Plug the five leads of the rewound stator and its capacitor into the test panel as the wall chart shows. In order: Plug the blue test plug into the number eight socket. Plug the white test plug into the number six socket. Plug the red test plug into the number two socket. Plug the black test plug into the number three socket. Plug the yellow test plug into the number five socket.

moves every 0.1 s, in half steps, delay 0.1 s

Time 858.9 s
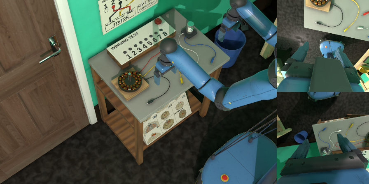C559 R610851550500600500422500437094e671817503 L529853487500600500577500563094e588816437

hold
B501501501
B505504503
B510508505
B515512507
B519516510
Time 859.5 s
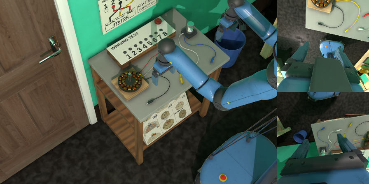C559 R604851550499600500423500436094e665817504 L524852485500600500577500564094e583816436

B522520512
B526522514
B529524516
B531526517
B531528517
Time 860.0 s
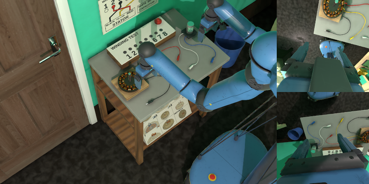C559 R578851549500600500427500431094e642817507 L502853480500600500573500569094e564816435

B532529518
L499500498 B533529518
B533528518
B531526517
B529525516
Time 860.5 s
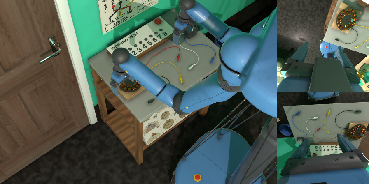C559 R546852546500600500432500427094e613817508 L475853472500600500568500573094e540816431

B526523514
B523520513
B519516511
B515512508
B511509505
